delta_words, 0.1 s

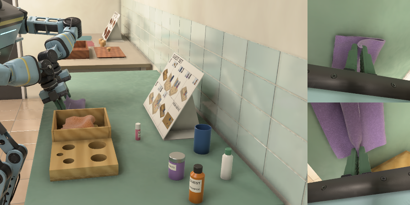R -378 552 1444, 37 93 6, 91 -38 15, 4. L -416 551 1670, 38 92 7, 91 -38 16, 8. Base. Camera 1391, 1 33 95, 100 -2 0

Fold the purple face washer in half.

R right 0 tipaway 0 open 14 L left 1 near 1 tipaway 0 open 11 B500500500
